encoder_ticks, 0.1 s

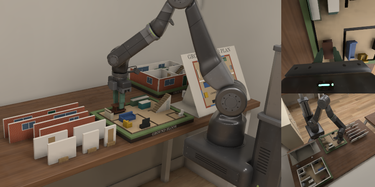R joints -35 38 92 0 49 126, 482 217 862, 0 0 -100, -100 1 0, 31. Torso joints 410. Base. Camera -667 1121 1460, 70 -63 -35, -65 -76 6
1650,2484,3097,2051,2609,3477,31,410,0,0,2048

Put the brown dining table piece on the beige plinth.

1648,2487,3096,2051,2607,3479,21,410,0,0,2048
